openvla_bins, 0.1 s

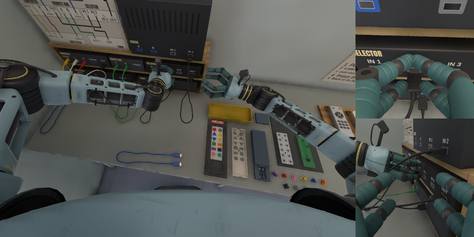R 115 -153 570, -91 -37 17, 41 -79 45, 49, tips 19 -33 131, 19 33 131, -19 33 131, -19 -33 131. L -56 -204 632, 12 -63 77, 99 11 -6, 0, tips 19 2 129, 19 -7 130, -19 -16 131, -19 14 130. Base. Head 0 60. Camera 1414, 0 -49 -87

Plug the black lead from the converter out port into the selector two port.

128 128 128 128 128 128 113 128 128 128 128 128 128 128 128 128 128 128 128 128 128 129 129 128 127 0 128 128 128 128 128 128 128 128 128 128 128 128 128 128 128 128 128
